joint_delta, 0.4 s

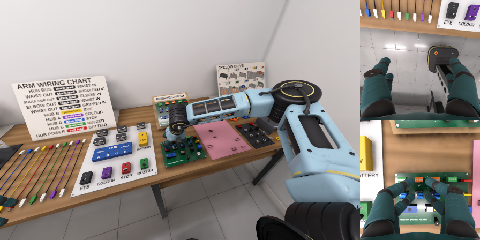R joints 108 42 -113 113 -105 70 -10, 506 -142 857, 38 -3 -93, -8 -100 0, 20, tips 19 -19 131, 19 18 131, -19 18 131, -19 -18 131. L joints 101 90 -74 125 -74 112 -52, 333 360 991, 0 0 -100, 0 -100 0, 112, tips 19 66 131, 19 -66 131, -19 -66 131, -19 66 131. Torso joints 592. Base. Camera 133 -29 1303, 72 -27 -63, -35 -94 0

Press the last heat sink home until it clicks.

R489498494500485491508501t500501500i500500500m500500500r500500500 B500500500
